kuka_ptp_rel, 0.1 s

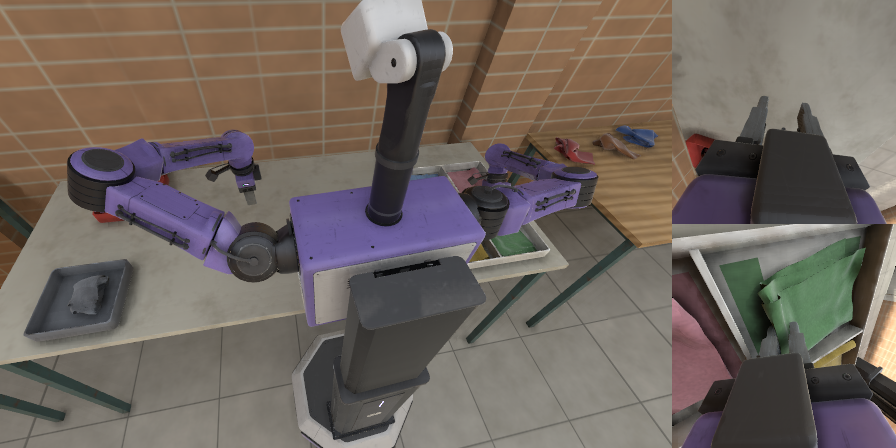R joints 80 87 75 83 -50 -117 126, 309 -585 834, -49 2 -87, -87 3 49, 17. L joints 144 57 30 123 -59 -73 -16, 450 269 965, 14 -1 -99, -99 -5 -14, 44. Torso joints 754. Base. Camera -306 190 1667, 63 -17 -76, -23 -97 3

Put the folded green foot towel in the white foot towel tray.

R: PTP_REL {A1 0.33, A2 0.01, A3 0.18, A4 0.05, A5 0.36, A6 -0.75, A7 0.46}
